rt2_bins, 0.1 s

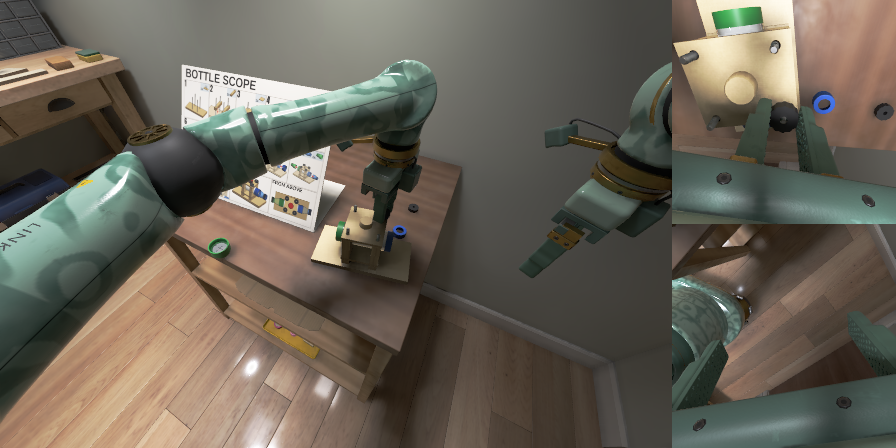R 453 -298 924, 1 1 -100, 63 -78 0, 108. L 566 -70 875, 0 -1 -100, 84 -54 0, 24. Base. Head 3 48. Camera 215 4 1221, 67 3 -74, 5 -100 0

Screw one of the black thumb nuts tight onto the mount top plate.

0 128 128 128 128 128 128 4 128 128 128 128 128 86 255 128 128 128 128 128
